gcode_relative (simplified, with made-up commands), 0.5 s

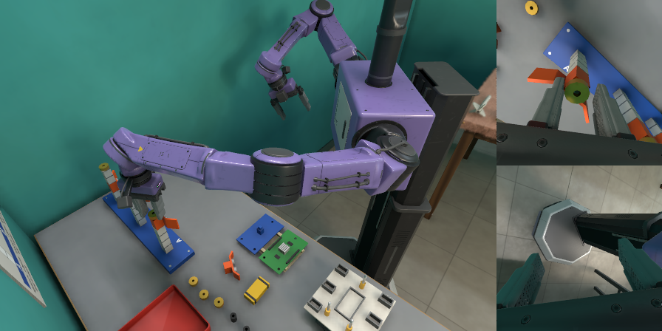R 256 -221 191, -49 -1 -87, -86 16 48, 94. L 639 294 185, 0 0 -100, 99 -11 0, 38. Base. Camera 305 772 758, 11 -76 -64, -99 -10 -6

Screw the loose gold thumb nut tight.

T2 G91 G1 X-0.4 Y0.0 Z0.4 A-0.1 B0.1 C63.4 S38.1
